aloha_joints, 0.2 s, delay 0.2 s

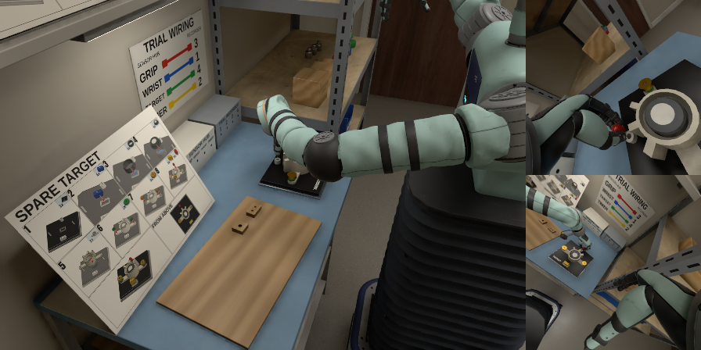R joints 119 83 -54 132 -104 134 -135, 267 -183 434, -34 7 -94, 92 -19 -34, 81, tips 13 -10 103, 18 89 104, 3 90 105. L joints 75 28 -72 71 101 -54 -7, 543 -35 63, 0 0 -100, -29 96 0, 8, tips 13 -29 104, 20 -49 105, 6 -51 105. Torso joints 256. Base. Camera 274 894 712, 26 -75 -61, -95 -32 0
[1.305, 0.486, -1.252, 1.242, 1.769, -0.936, -0.126, 0.10, 0.013, -0.029, 0.104, 0.020, -0.049, 0.105, 0.006, -0.051, 0.105, 2.085, 1.450, -0.941, 2.302, -1.815, 2.335, -2.360, 1.00, 0.013, -0.010, 0.103, 0.018, 0.089, 0.104, 0.003, 0.090, 0.105, 0.256, 0.000, 0.000, 0.000]

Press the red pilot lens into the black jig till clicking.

[1.299, 0.492, -1.253, 1.249, 1.765, -0.932, -0.127, 0.00, 0.014, -0.046, 0.099, 0.019, -0.041, 0.102, 0.005, -0.042, 0.101, 2.085, 1.449, -0.941, 2.302, -1.815, 2.335, -2.360, 1.00, 0.013, -0.010, 0.103, 0.018, 0.089, 0.104, 0.003, 0.089, 0.105, 0.256, 0.000, 0.000, 0.000]
